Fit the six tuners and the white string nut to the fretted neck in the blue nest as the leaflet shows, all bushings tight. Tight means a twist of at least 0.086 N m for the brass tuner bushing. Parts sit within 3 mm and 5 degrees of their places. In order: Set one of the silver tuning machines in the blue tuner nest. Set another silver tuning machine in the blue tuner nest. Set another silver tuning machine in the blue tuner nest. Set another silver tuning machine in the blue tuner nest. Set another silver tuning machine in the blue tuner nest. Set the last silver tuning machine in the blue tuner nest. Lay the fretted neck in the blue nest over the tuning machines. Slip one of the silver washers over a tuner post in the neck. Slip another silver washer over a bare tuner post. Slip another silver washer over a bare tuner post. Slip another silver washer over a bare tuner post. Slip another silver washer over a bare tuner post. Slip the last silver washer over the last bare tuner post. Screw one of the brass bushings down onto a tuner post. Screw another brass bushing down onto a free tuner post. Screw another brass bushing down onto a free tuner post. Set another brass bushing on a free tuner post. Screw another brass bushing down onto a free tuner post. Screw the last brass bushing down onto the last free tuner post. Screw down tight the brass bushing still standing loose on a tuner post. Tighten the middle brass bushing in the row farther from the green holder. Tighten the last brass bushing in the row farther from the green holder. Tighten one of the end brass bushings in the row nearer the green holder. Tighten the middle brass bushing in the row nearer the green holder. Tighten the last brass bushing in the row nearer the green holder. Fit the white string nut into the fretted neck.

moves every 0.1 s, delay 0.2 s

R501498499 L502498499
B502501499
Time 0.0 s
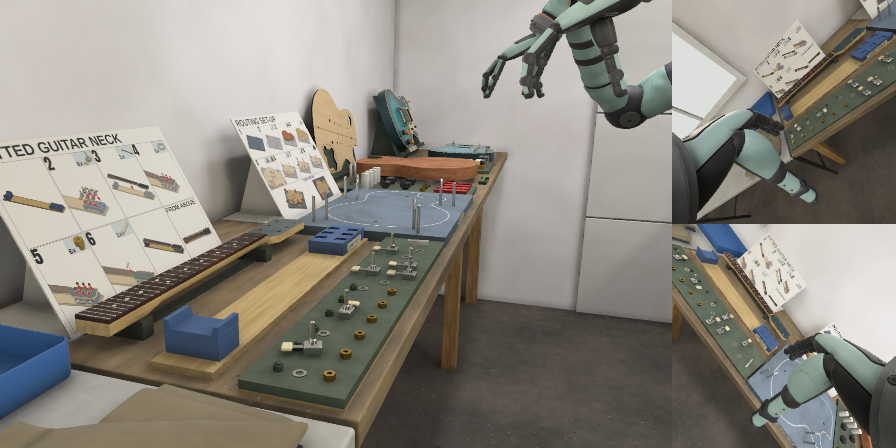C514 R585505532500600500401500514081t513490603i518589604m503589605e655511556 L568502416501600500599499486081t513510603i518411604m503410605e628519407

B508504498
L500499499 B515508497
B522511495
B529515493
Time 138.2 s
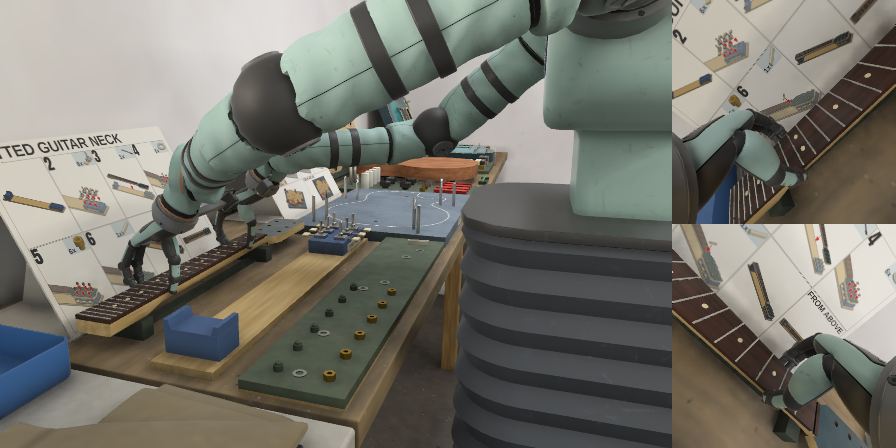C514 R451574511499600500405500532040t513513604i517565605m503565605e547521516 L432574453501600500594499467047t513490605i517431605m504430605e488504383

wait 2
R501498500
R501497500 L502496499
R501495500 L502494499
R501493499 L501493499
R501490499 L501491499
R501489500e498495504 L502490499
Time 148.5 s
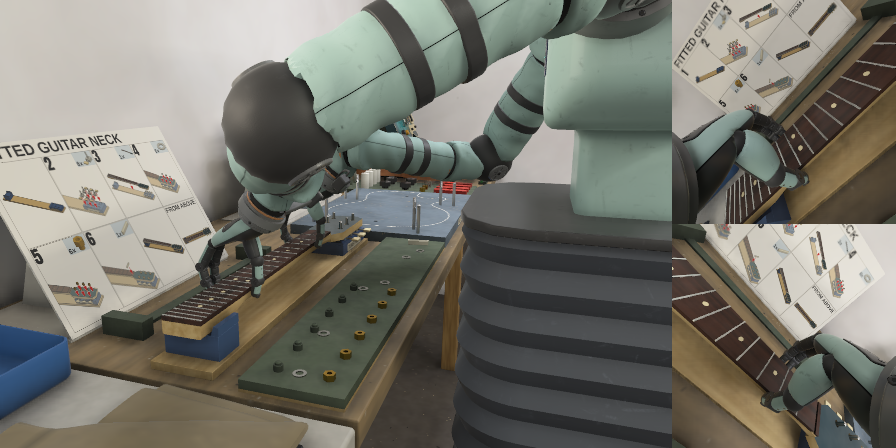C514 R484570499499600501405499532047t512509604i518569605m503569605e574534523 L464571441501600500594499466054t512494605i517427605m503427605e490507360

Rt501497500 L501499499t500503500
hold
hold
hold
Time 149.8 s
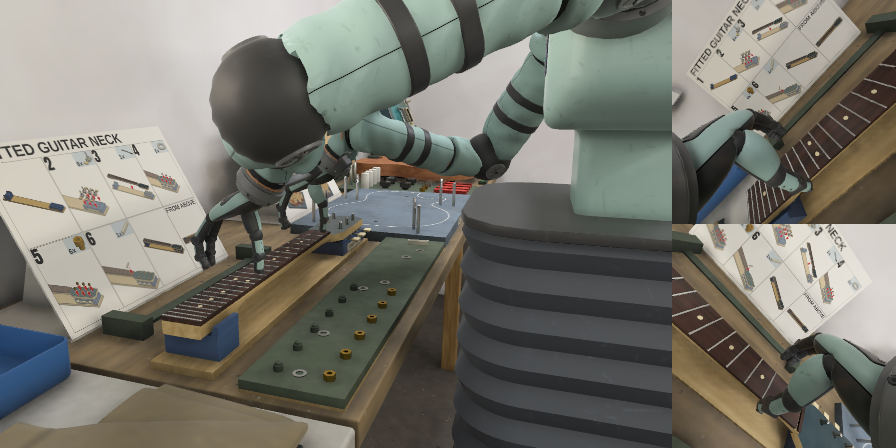C514 R485561500499600501405499532061t513503604i518576605m503576605e574533523 L463559440501600501594500466066t512500605i517422605m503421605e488501357

R519495506t500498500i500502500m500502500 L491462484t500501500i500499500
R520497506 L490461483
R520497507t500498500i500502500m500502500 L490460483
R521498507499500500500m500502500 L490460483
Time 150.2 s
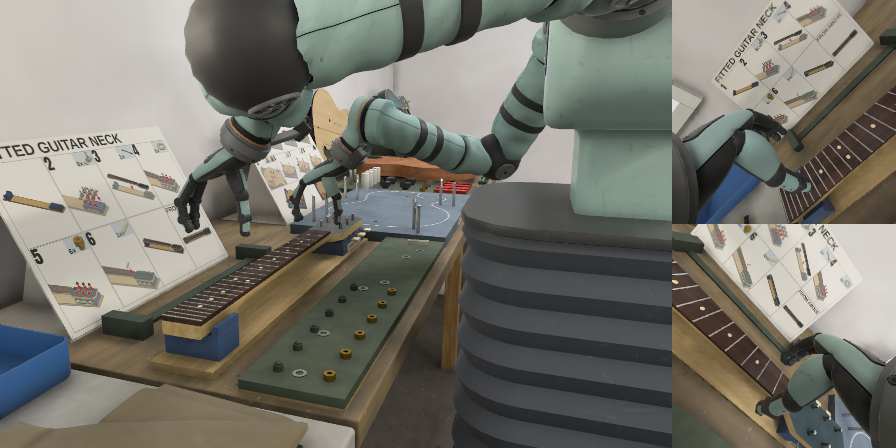C514 R493559502499600501405499532065t513501604i518578605m503578605e580534526 L459543434501600501594500466067t512501605i517421605m503421605e486490350

R521498507t500498500i500502500m500502500 L489460483m500499500
R520498506t500498500i500502500m500502500 L490460484499499500500
R520497507t500498500i500502500m500502500e517496509 L491461484
R521497507t500498500i500502500m500502500e518495510 L491461484
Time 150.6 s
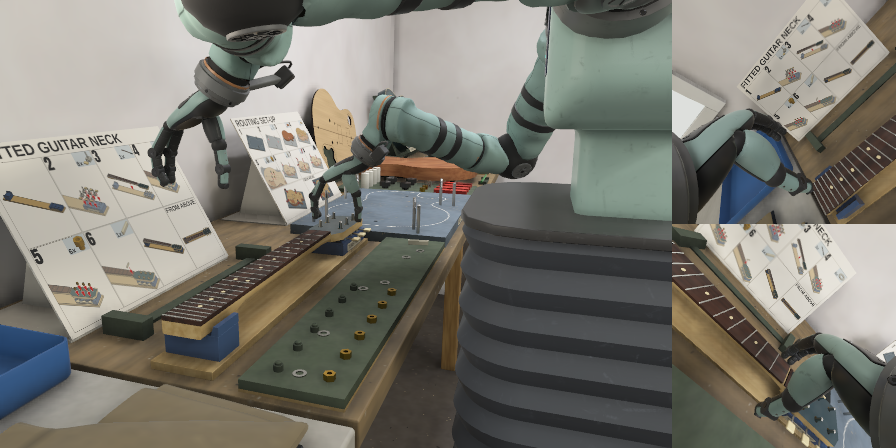C514 R502559505499600500405499532069t513498604i518580605m503580605e590533529 L454525426501600500594500467068t512501605i517421605m503420605e486478343

R521498507t500498500i500502500m500503500e519495507 L491461484i500499500
R520498507t500498500i500502500e520495506 L490461483
R520498507t500498500i500502500m500503500e520494506 L490460482t500501500
R520498507 L490461482
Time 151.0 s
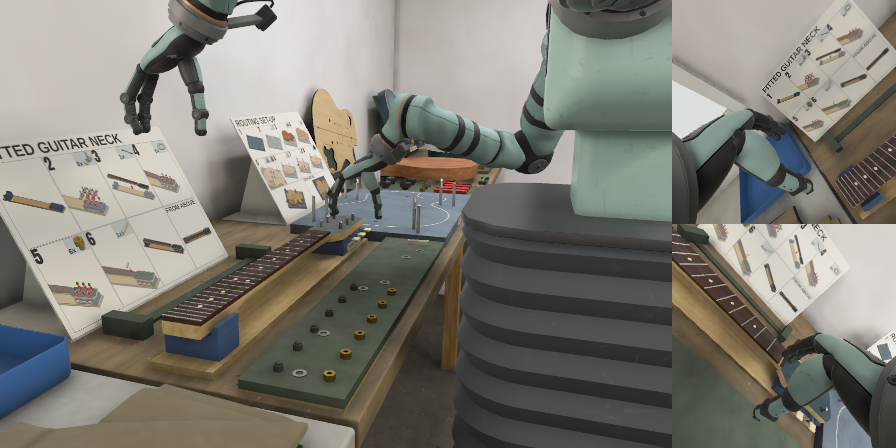C514 R511558509499600500405499532075t513496604i518583605m503583605e599531533 L450509419501600500594499467068t512501605i518420605m503420605e489468337

R520497507t500498500i500502500 L490463482
R518497506 L491466484
R515498505m500501500 L494470488m500499500
R510499503 L496478492
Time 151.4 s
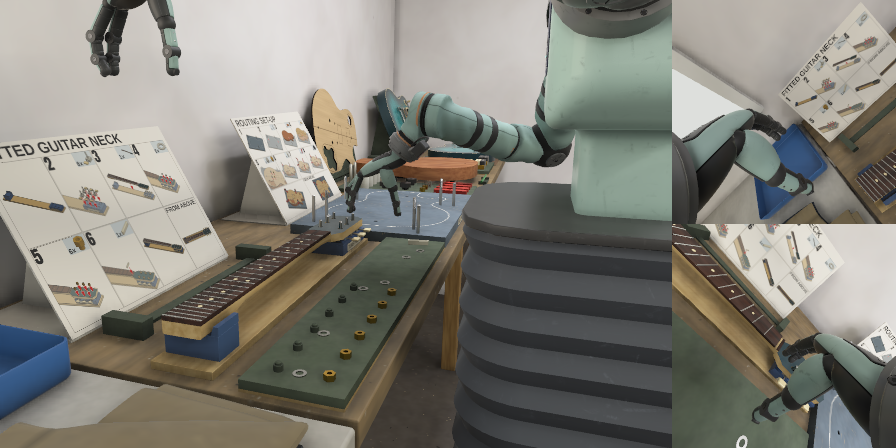C514 R519557512499600500405499532079t513493604i518586605m503585605e608528535 L445493411501600500594499467069t512502605i518420605m503420605e492460333

R506499502 L497487495
L499494497
R502499500
L501499499
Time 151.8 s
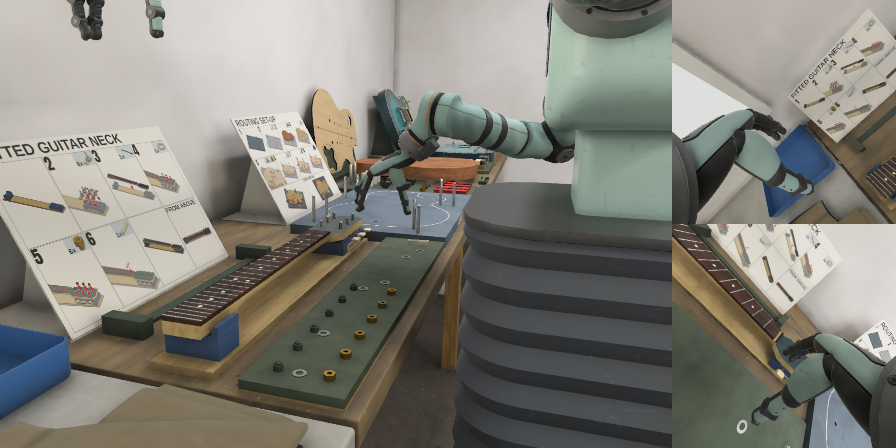C514 R522557513499600500405499532080t513493604i518586605m503585605e611527536 L443486409501600500594499467070t512502605i518420605m503419605e493457332

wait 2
Ri499500500m500495500
Rt500498500i497502500m500476495
Rt500497499i496503499m501457477
Rt500497499i496503499m502459463
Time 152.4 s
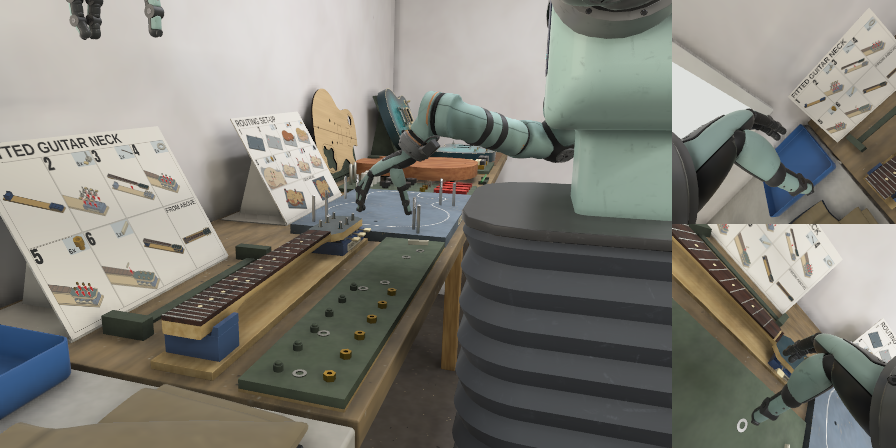C514 R522558513499600500405499532077t513493604i517586605m503578605e611526536 L443486408501600500594499467070t512502605i518420605m503419605e493457332

Rm501476466
Rm501492481
hold
Rm500499495
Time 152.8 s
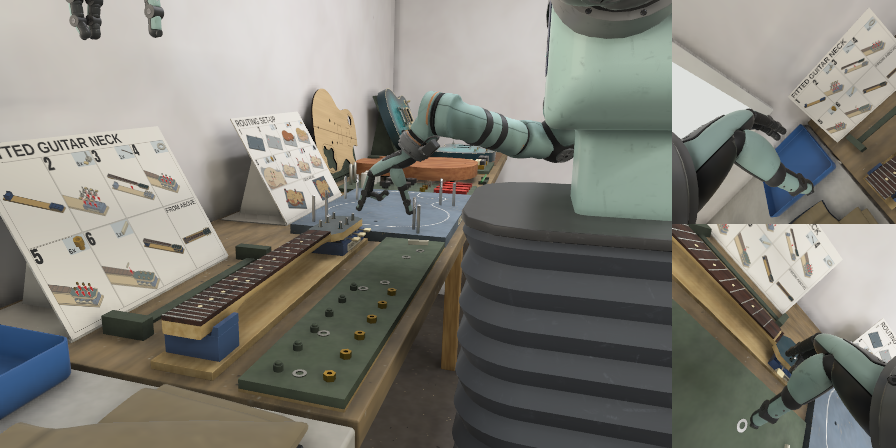C514 R522558513499600500405499532060t513490603i513588604m505538568e611526536 L443486408501600500594499467070t512502605i518420605m503419605e493457332

hold
hold
hold
hold
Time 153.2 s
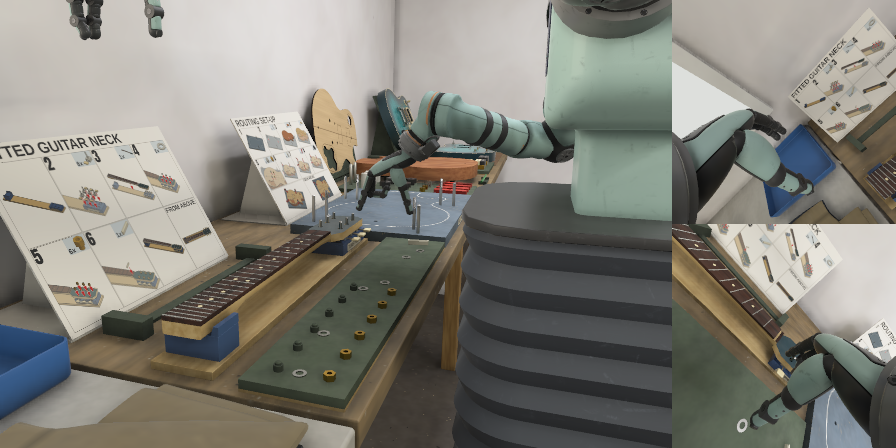C514 R522558513499600500405499532060t513490603i513588604m505537563e611526536 L443486408501600500594499467070t512502605i518420605m503419605e493457332

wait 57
R502500500t500501500i499500500
R503502500t500505501i499497501
R506504501t500507502
R509507502t500513503i500490503m501500498
R511509503t500505499i500496500m501500500
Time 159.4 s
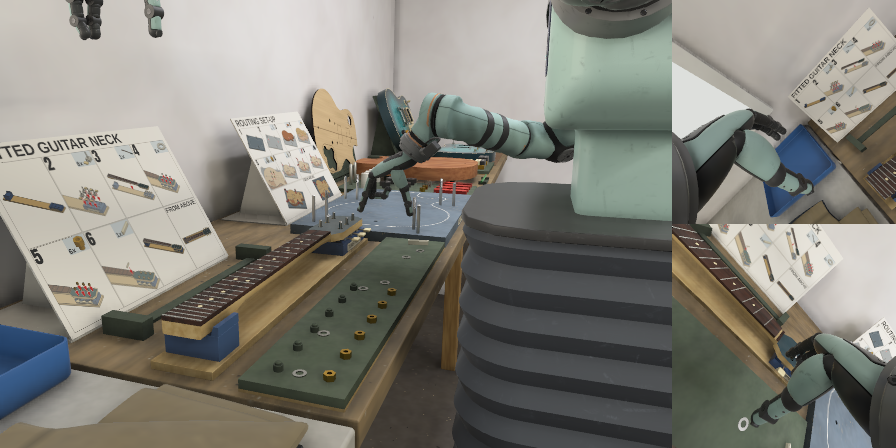C514 R523559513499600500405499532055t513494604i512586605m505537563e613526536 L443486408501600500594499467070t512502605i518420605m503419605e493457332

R511510503t500505495i500494496
R511511503t500506489i500492489m500500501
R511511503t500508487i500490486
R511511503t500509489i501491489
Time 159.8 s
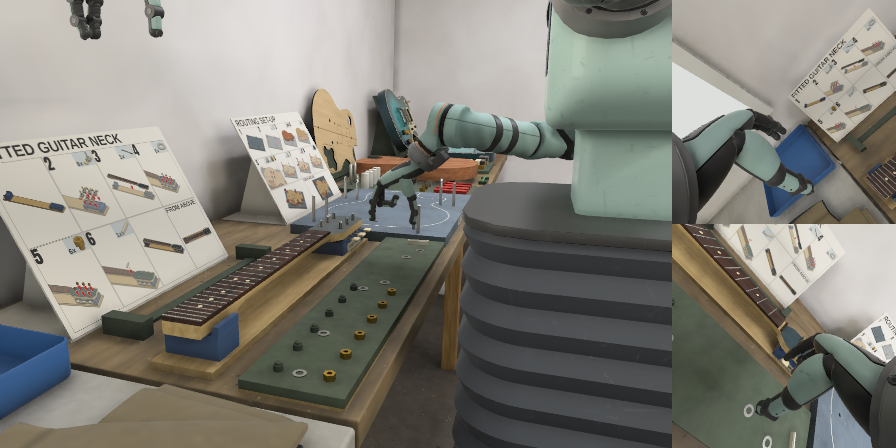C514 R527564515499600500405499532041t513503601i512576602m506537562e619525536 L443486408501600500594499467070t512502605i518420605m503419605e493457332

R512511503t500501498i500501500
R511511503t500506499i501495500m500500498
R509511503t500502499i500497499m499500500
R506512502t501509497i501491496m499500500
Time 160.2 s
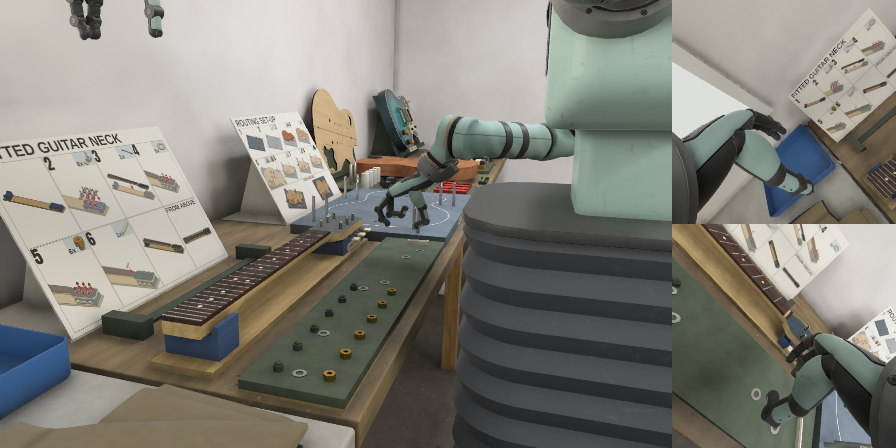C514 R532569516499600500405499532031t513510593i513570595m505537562e625523535 L443486408501600500594499467070t512502605i518420605m503419605e493457332

R504511500t501507498i501493498m500500501
R502510500t500504499i500497499m501500500
R501509500t500498500i500499500
R501506500t500499500i500499500
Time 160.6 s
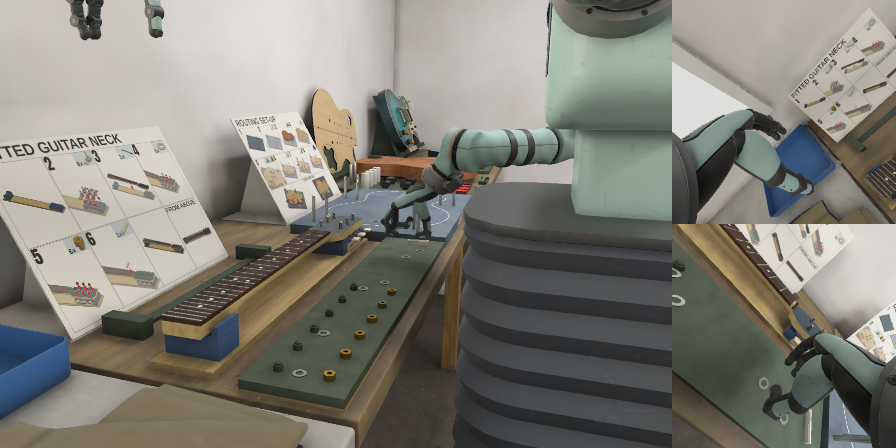C514 R534575517499600500405499532018t514518590i514561591m505537562e627523533 L443487409501600500594499467070t512502605i518420605m503419605e493457332

R501502499t500501500
Rt500503500
R501499500t500504499i501494499m500500499
Rt500501500i500499500m499500500
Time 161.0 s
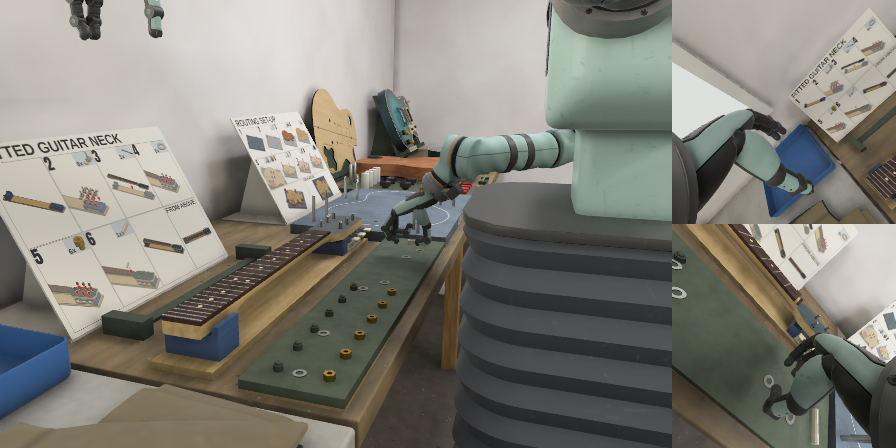C514 R534577517499600500405499532018t514518591i514560591m506537562e627524532 L443487409501600500594499467070t512502605i518420605m503419605e493457332

Rt500503499i500497499
Rt500500501i499503501m500500501
R501499500
R501500500
R501503500t500499500i500501500
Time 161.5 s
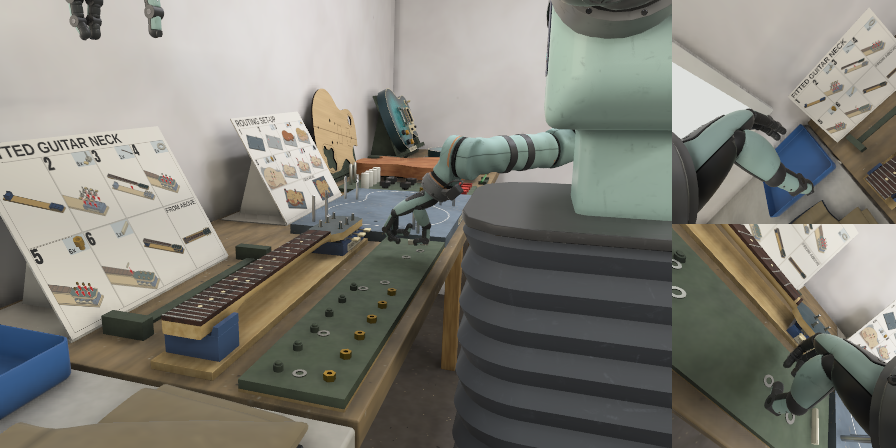C514 R534577517499600500405499532014t514520590i514558591m505537562e627524533 L443487409501600500594499467070t512502605i518420605m503419605e493457332

R501505499
R501507500
R501507500
R502507500
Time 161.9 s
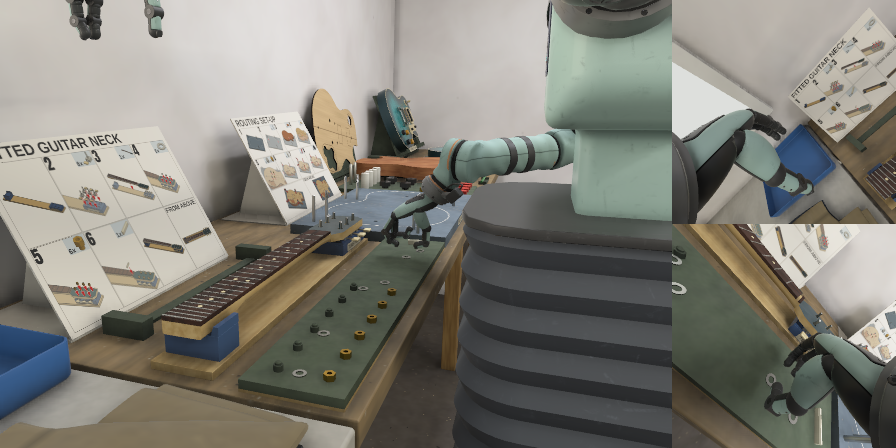C514 R534580517499600500405499532016t514520591i514560592m505537562e627525532 L443487408501600500594499467070t512502605i518420605m503419605e493457332

R502506500
R501504500
R501502500
R500500500
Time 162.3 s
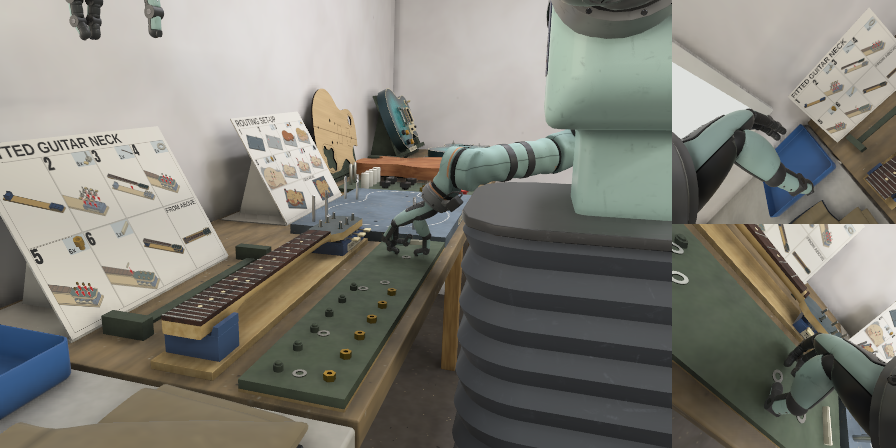C514 R534583517499600500405499532016t514519591i514560592m505537563e627526531 L443487408501600500594499467070t512502605i518420605m503419605e493457332

R500500500
hold
hold
Rt501503500i500497500
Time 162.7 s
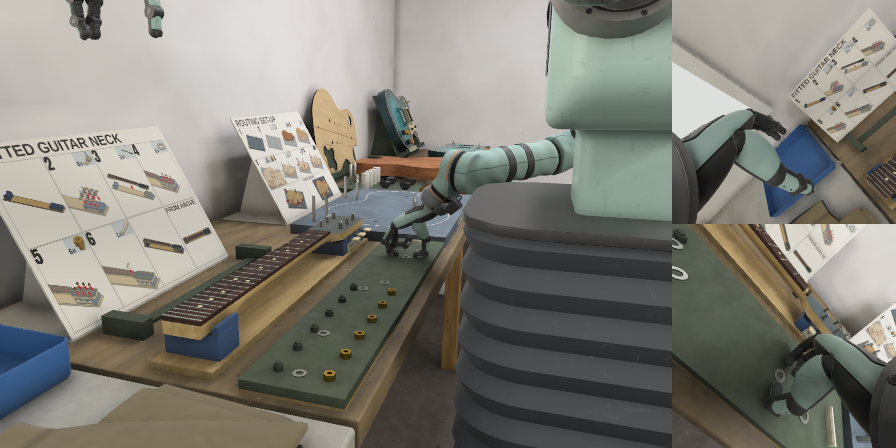C514 R534584517499600500405499532016t514519591i514559591m505537563e626526531 L443487408501600500594499467070t512502605i518420605m503419605e493457332

Rt501505500i501495500
hold
Ri500495501
Ri500495501
Rt500501500
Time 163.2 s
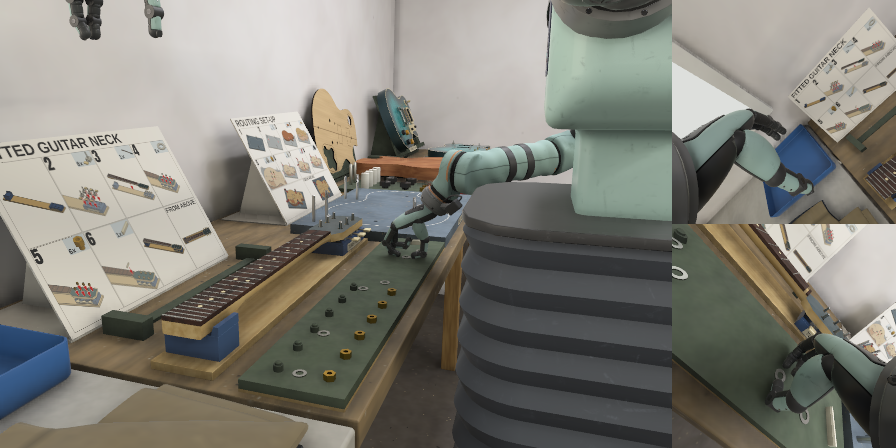C514 R534584517499600500405499532009t515524591i515554591m506537562e627526531 L443487408501600500594499467070t512502605i518420605m503419605e493457332

Rt500502500i501495500
Rt500503500i501495500
Rt500503500i501495500
Rt500500499i500499499
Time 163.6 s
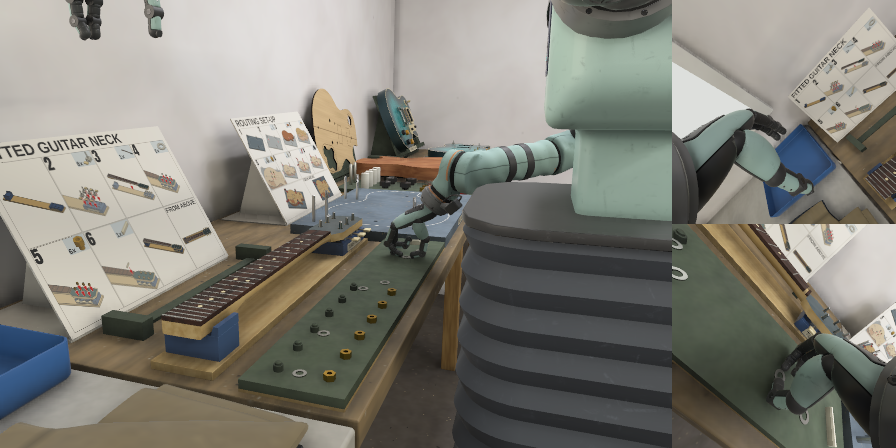C514 R534584517499600500405499532005t515525591i515550592m506537562e626526531 L443487408501600500594499467070t512502605i518420605m503419605e493457332

R502498499t500503498i500497498m500500498
R501496499m500500497
R501493500t501505498i501496498
R501491500m500500497
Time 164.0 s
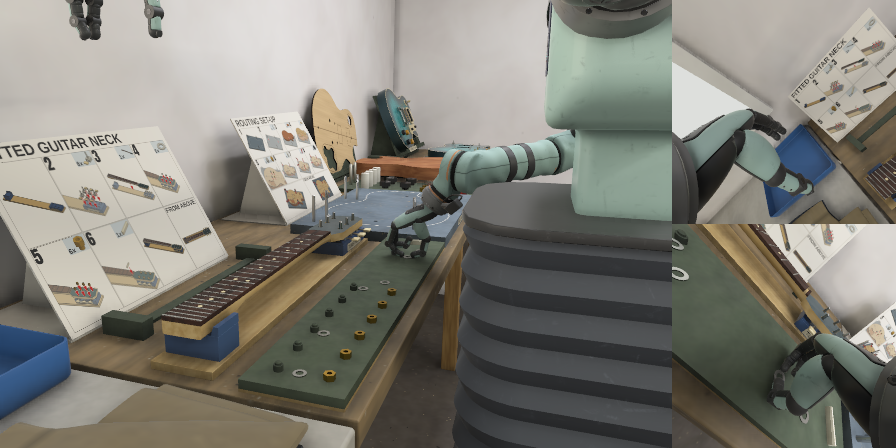C514 R534583517499600500405499532005t514525591i515549592m506537561e627526531 L443487408501600500594499467070t512502605i518420605m503419605e493457332

R501490500i501495498m500500497e499496506
R501489499e498495506
R501490499e499497503
R501490500m500500497
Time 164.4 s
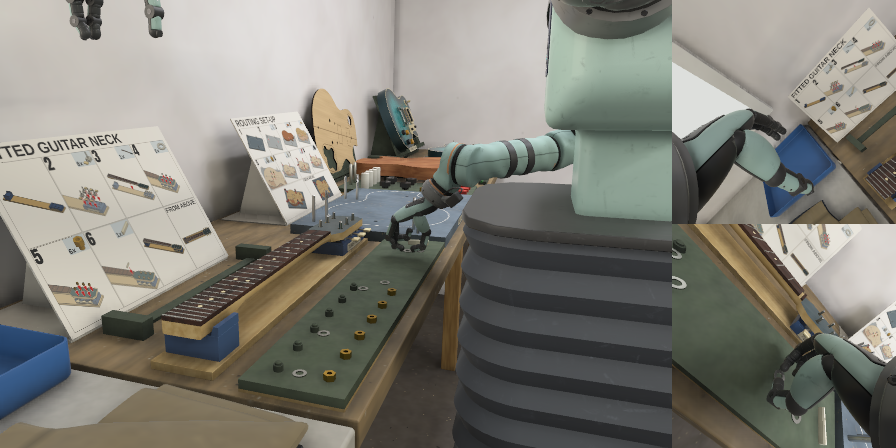C514 R534580517499600500405499532005t515525591i516549592m506537557e626524533 L443487408501600500594499467070t512502605i518420605m503419605e493457332

hold
hold
hold
R500497501
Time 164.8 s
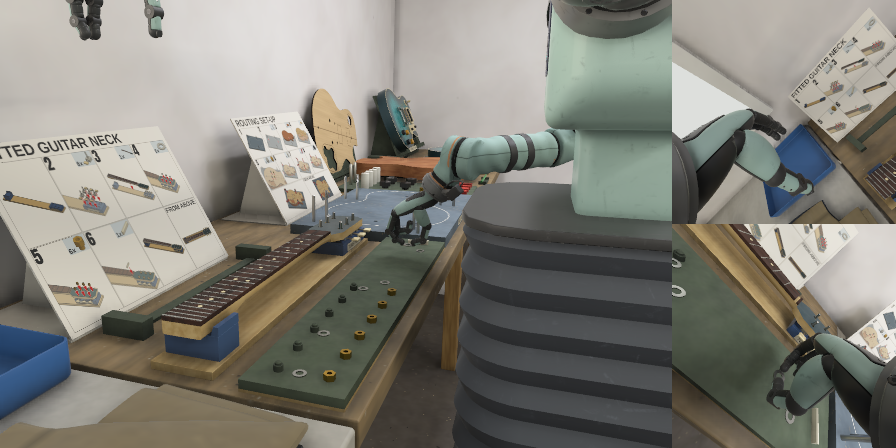C514 R534578517499600500405499532005t515525591i516549592m506537555e627523533 L443487408501600500594499467070t512502605i518420605m503419605e493457332

R498494502500501500500
R497491504
R495489506500502500500
R492486509500503500500
R489483511500504500500
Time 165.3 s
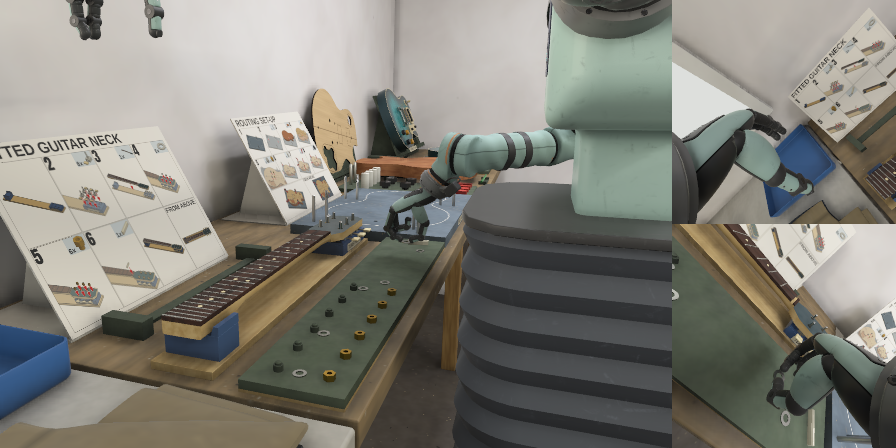C514 R532575519499600500406499534005t515525591i516549592m506537555e625523535 L443487408501600500594499467070t512502605i518420605m503419605e493457332

R487484514500505500500
R484485517500506501500
R481486519500507501500
R480487521500508501500
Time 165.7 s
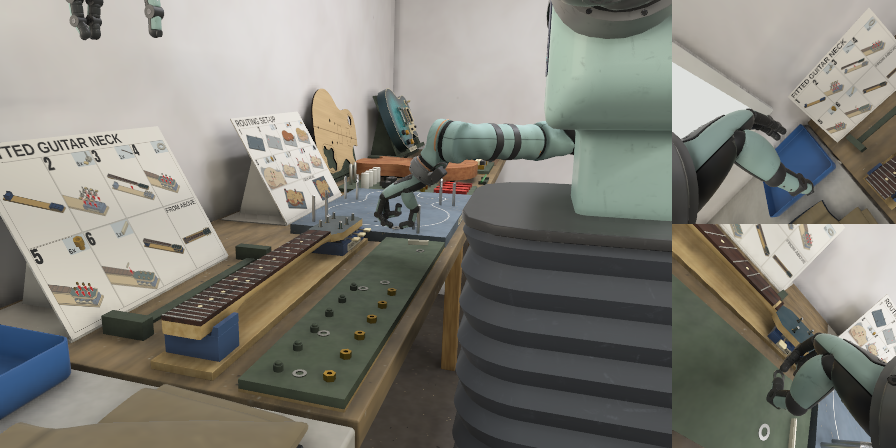C514 R527569524499600500408499540005t515525591i516549592m506537555e619523537 L443487409501600500594499467070t512502605i518420605m503419605e493457332

R479489522500508500500
R478491523500508500500
R479493522500508501500
R480495521500508501500
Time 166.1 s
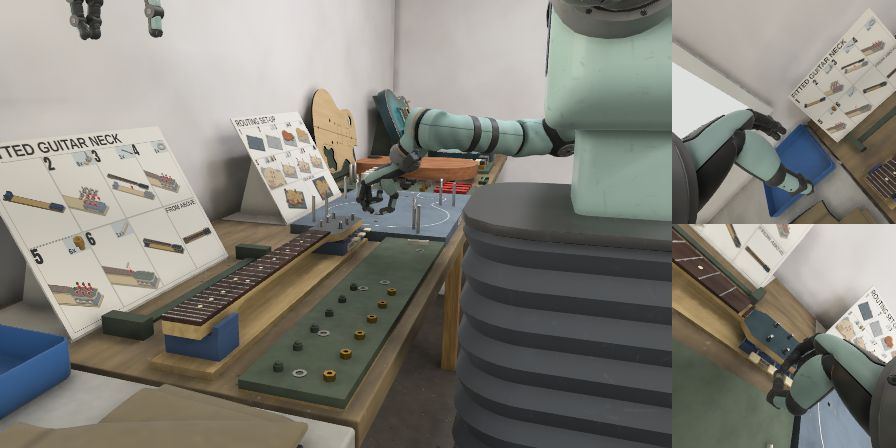C514 R517564534499600499414499551005t515525591i516549592m506537555e609524539 L443486408501600500594499467070t512502605i518420605m503419605e493457332

R481497521501507501500
R482499520501507501500
R482500519500507501500
R483500518500506500500
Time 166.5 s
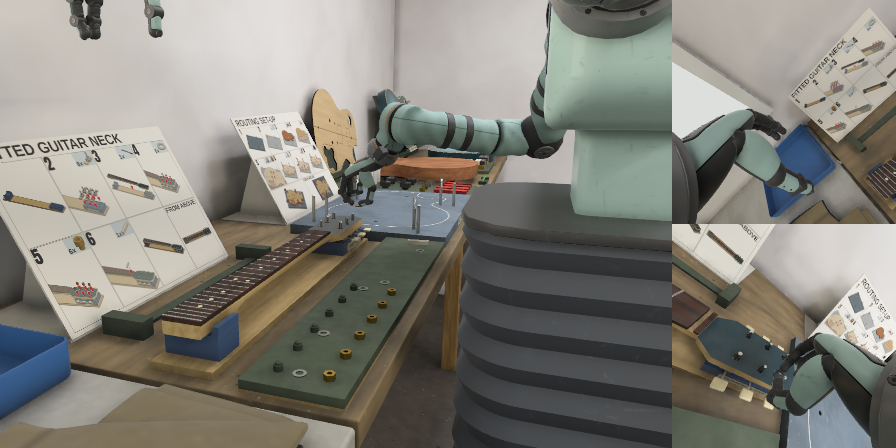C514 R507563545498600499421499562005t515525591i516549592m506537555e600525539 L443486409501600500594499467070t512502605i518420605m503419605e493457332

R485502515500505500500
R488503512501505501500
R493504509501504501500
R497504505
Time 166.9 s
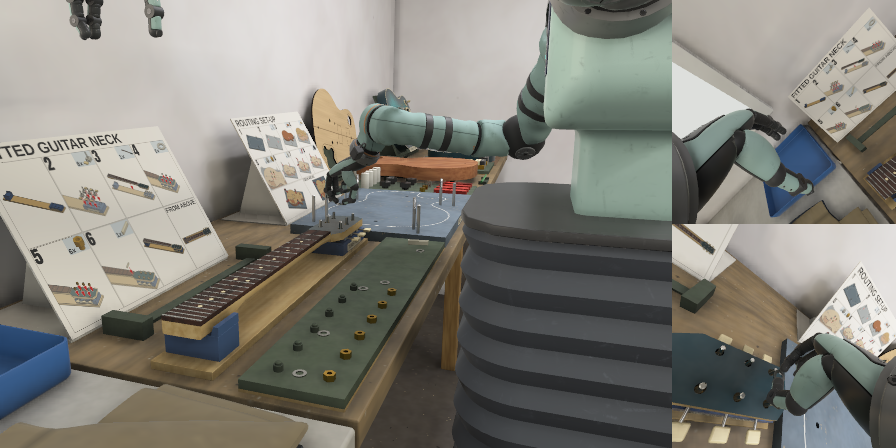C514 R500565552498600499426499567005t515525591i516549592m506537555e592525539 L443486409501600500594499467070t512502605i518420605m503419605e493457332

R499504502
R500503500
R501502500
R501501500
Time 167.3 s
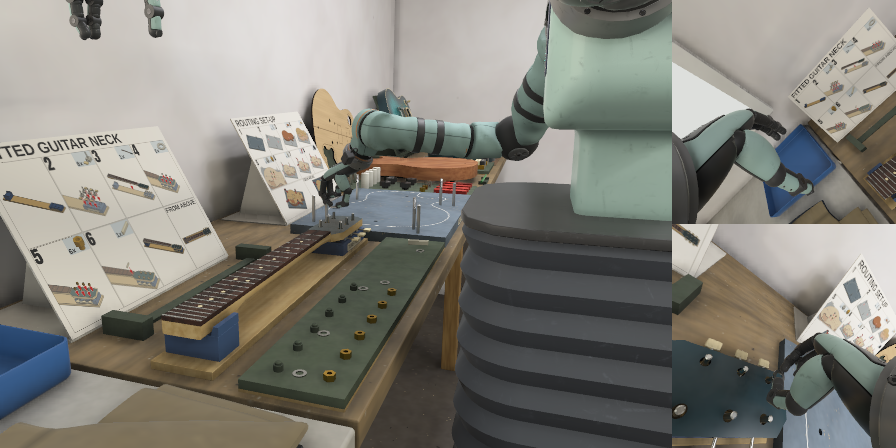C514 R498567554497600499428498569005t515525591i516549592m506537555e591526538 L443486408501600500594499467070t512502605i518420605m503419605e493457332

hold
hold
hold
hold
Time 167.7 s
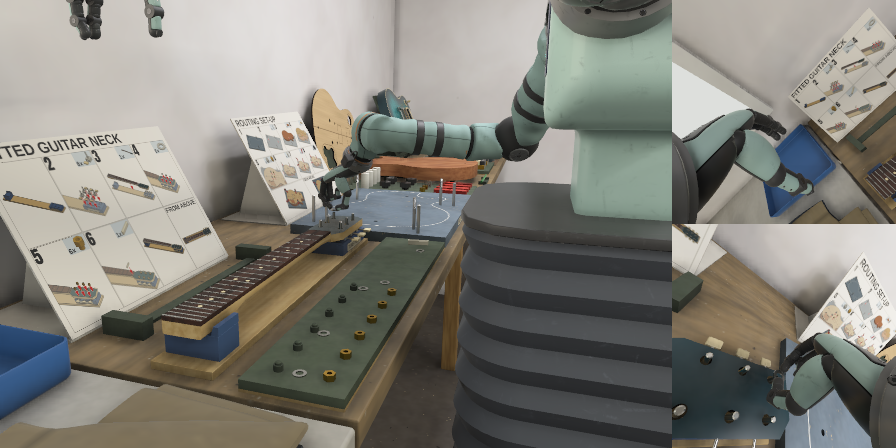C514 R498568554497600499428498569005t515525591i516549592m506537555e591526538 L443486408501600500594499467070t512502605i518420605m503419605e493457332

hold
R500499500
R500500500
R500501500
R501501500
R501502499
R501503499
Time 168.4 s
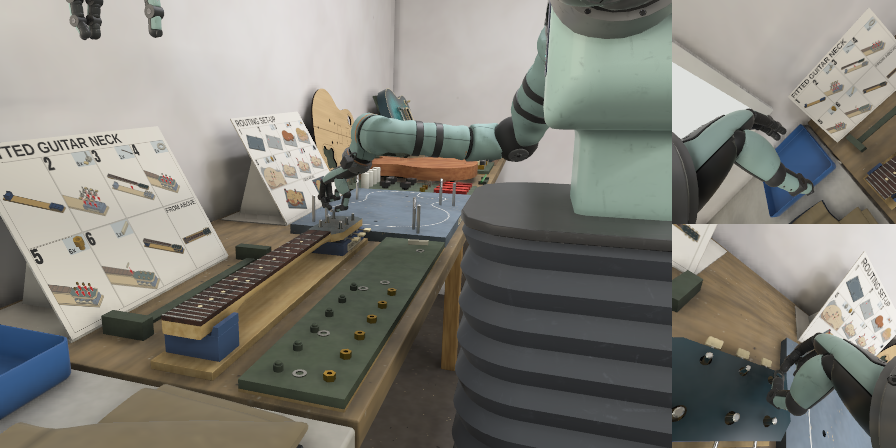C514 R498569554497600499428498569005t515525591i516549592m506537555e591526538 L443486409501600500594499467070t512502605i518420605m503419605e493457332

R501504500
R501504500e499498501
R501503500
R501502500
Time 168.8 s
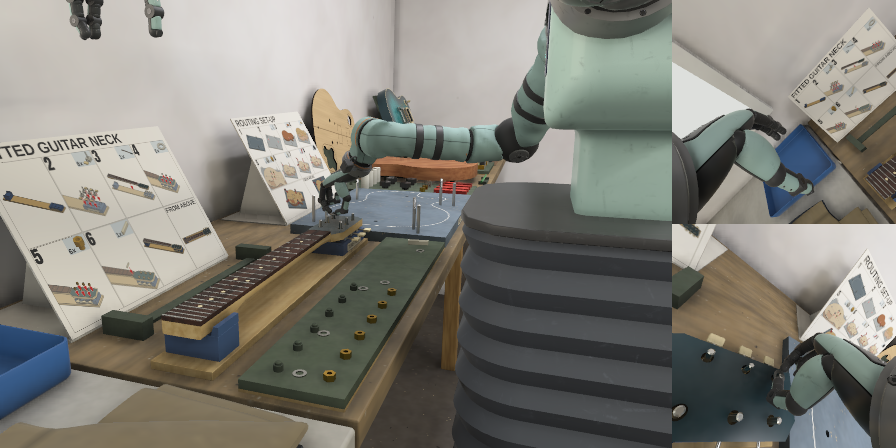C514 R498571554497600499428498569005t515525591i516549592m506537555e591526538 L443486408501600500594499467070t512502605i518420605m503419605e493457332

R501502499
hold
hold
hold
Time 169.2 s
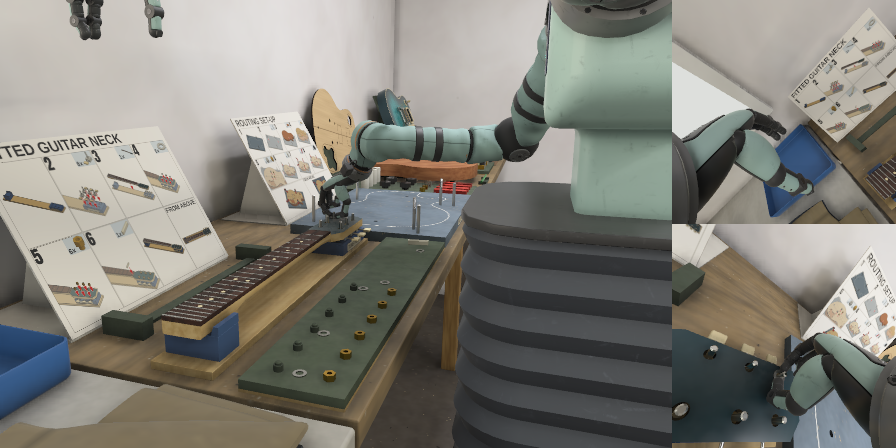C514 R498572554497600499428498569005t515525591i516549592m506537555e591526538 L443486408501600500594499467070t512502605i518420605m503419605e493457332

hold
R501499500
hold
R501499500
R501499500
R501499500
hold
Rt500504498i501496498
Rt500501499i500499499
